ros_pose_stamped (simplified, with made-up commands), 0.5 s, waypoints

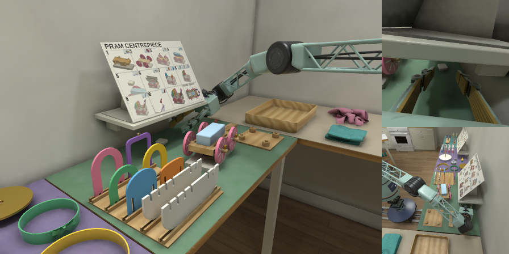R 1043 -152 54, 14 93 -35, 99 -14 0, 75. Base. Camera 302 731 462, 57 -75 -34, -80 -61 0
pose: {position: {x: 1.0433, y: -0.1521, z: 0.0544}, orientation: {x: -0.621, y: -0.537, z: -0.432, w: 0.374}}
gripper: {position: 0.0749}
base: {forward: 0.0000, left: 0.0000, turn_left: 0.000}

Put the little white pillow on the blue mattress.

pose: {position: {x: 1.0310, y: -0.1463, z: 0.0518}, orientation: {x: -0.621, y: -0.530, z: -0.439, w: 0.374}}
base: {forward: -0.0003, left: 0.0000, turn_left: 0.000}
